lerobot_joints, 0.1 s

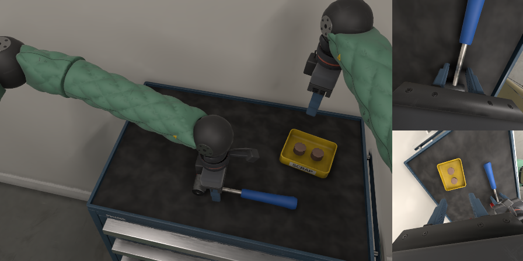R joints 93 58 -75 94 -88 105 -47, 810 -429 225, 2 1 -100, -99 11 -2, 52. L joints 91 6 -96 99 -92 78 12, 637 -265 13, 1 -10 -99, -99 -15 0, 40. Torso joints 684. Camera 177 -386 817, 59 23 -77, 36 -93 0
{"right_j1.pos": 92.6, "right_j2.pos": 57.8, "right_j3.pos": -75.3, "right_j4.pos": 94.0, "right_j5.pos": -88.1, "right_j6.pos": 105.2, "right_j7.pos": -47.2, "right_grip.pos": 48, "left_j1.pos": 90.9, "left_j2.pos": 5.7, "left_j3.pos": -95.9, "left_j4.pos": 98.7, "left_j5.pos": -91.5, "left_j6.pos": 77.9, "left_j7.pos": 11.6, "left_grip.pos": 36, "t1.pos": 684.3}

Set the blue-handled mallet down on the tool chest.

{"right_j1.pos": 92.6, "right_j2.pos": 57.8, "right_j3.pos": -75.3, "right_j4.pos": 94.0, "right_j5.pos": -88.1, "right_j6.pos": 105.2, "right_j7.pos": -47.2, "right_grip.pos": 48, "left_j1.pos": 91.1, "left_j2.pos": 5.7, "left_j3.pos": -95.8, "left_j4.pos": 98.7, "left_j5.pos": -91.3, "left_j6.pos": 78.0, "left_j7.pos": 11.6, "left_grip.pos": 36, "t1.pos": 684.2}
